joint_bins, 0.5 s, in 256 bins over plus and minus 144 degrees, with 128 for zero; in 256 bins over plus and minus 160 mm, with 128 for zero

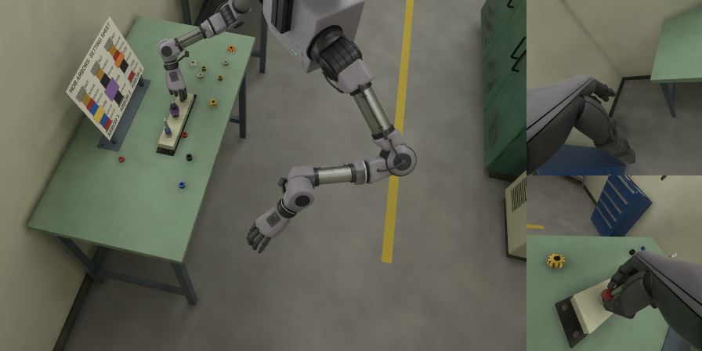R joints -3 31 76 70 -76 -96, 332 -399 80, 0 0 -100, 19 98 0, 18, tips 15 28 124, 22 61 125, 5 60 125, -12 43 56, -28 40 51. L joints -24 56 122 30 -53 33, 408 432 305, 0 0 -100, -100 0 0, 96, tips 15 12 123, 26 -105 124, 5 -106 125, -16 -106 122, -40 -102 103. Torso joints 738. Base. Camera 750 895 1677, -28 -41 -87, -85 52 3

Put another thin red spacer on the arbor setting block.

128 129 129 128 128 129 55 127 112 132 129 137 131 128 135 131 128 128 128 128 128 128 128 128 128 128 128 128 255 128 128 128 128 128 128 128 128 128 128 128 128 128 128 128 128 128 128 128
